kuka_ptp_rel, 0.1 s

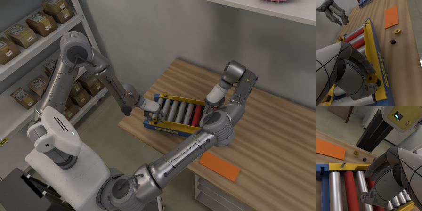R joints 94 44 -111 41 -38 110 29, 665 -266 156, 0 0 -100, -94 34 0, 36, tips 14 24 134, 25 77 135, 7 76 135, -11 43 71. L joints 142 21 -140 131 160 23 -11, 485 -13 104, 0 0 -100, -53 85 0, 19, tips 16 -32 133, 26 -66 135, 7 -67 135, -11 -46 60. Torso joints 630. Base. Camera 59 -505 1103, 41 43 -80, 59 -80 -12

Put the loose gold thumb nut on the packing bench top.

R: GRIP(36.0)
L: PTP_REL {A1 0.35, A2 0.45, A3 0.02, A4 0.08, A5 -0.19, A6 -0.49, A7 0.14}
L: GRIP(3.7)
